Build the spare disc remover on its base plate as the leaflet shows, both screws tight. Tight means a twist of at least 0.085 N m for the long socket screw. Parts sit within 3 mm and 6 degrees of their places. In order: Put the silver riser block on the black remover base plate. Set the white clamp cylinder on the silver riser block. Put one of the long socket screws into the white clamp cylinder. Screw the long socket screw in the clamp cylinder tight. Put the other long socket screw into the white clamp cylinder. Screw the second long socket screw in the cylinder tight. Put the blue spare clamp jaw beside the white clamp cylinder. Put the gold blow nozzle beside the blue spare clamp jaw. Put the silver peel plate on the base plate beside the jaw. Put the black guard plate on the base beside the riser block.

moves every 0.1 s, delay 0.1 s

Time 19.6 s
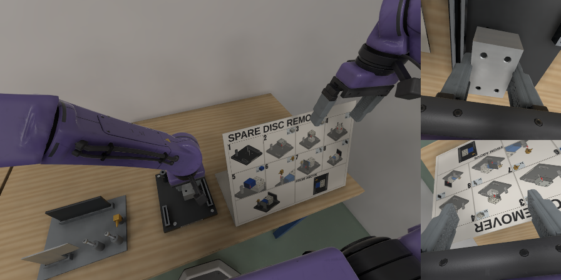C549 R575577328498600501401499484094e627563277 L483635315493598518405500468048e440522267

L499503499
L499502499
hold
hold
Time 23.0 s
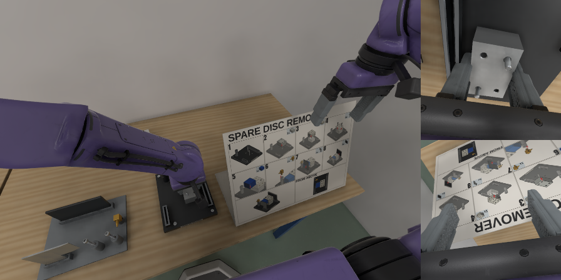C549 R575577328498600501401499484094e627563278 L483642316493598518405499468048e444525270

L499502500
L499504500
L499505500
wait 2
L500504500
hold
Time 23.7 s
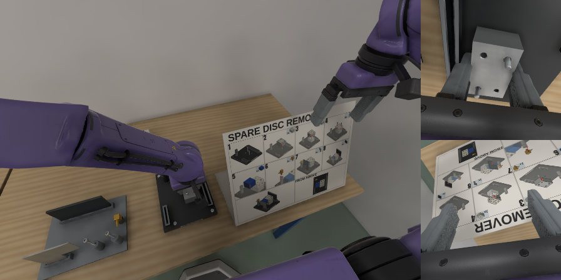C549 R575577328498600501401499484094e627563278 L483642316493598518405499468048e444525271

hold
hold
L500499500
hold
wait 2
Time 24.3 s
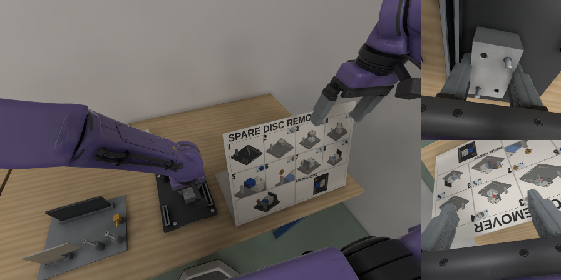C549 R575577328498600501401499484094e627563277 L483642316493598518405499468048e445525270

L500500500500500500515
L500500500500500500509
hold
hold
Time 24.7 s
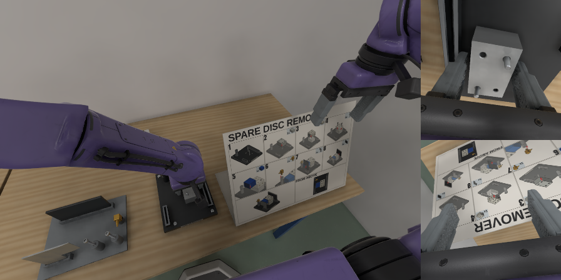C549 R575577328498600501401499484094e627563278 L483642316493598518405499468057e445525270

hold
hold
hold
L499498500
L499495500
